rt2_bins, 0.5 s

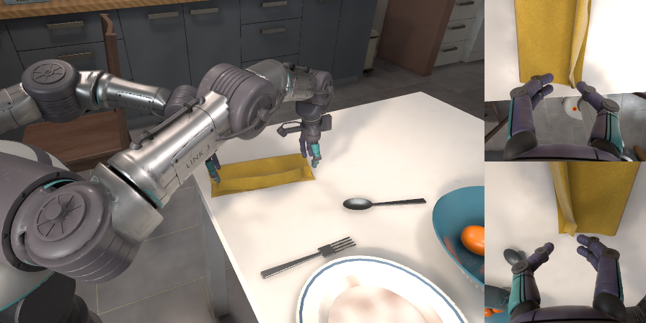R 464 -334 807, 9 -8 -99, 82 56 3, 26, tips 0 -19 96, 8 18 97, -8 18 97. L 354 -155 796, 21 -19 -96, -81 -58 -7, 26, tips 0 19 96, 8 -18 96, -8 -19 96. Camera -131 -426 1220, 75 32 -58, 38 -92 -2

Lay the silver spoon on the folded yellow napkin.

0 106 82 134 130 129 117 154 128 124 128 128 132 128 128 132 128 120 180 153 142 144 129 176 128 128 128 128 128 128 128 128 128
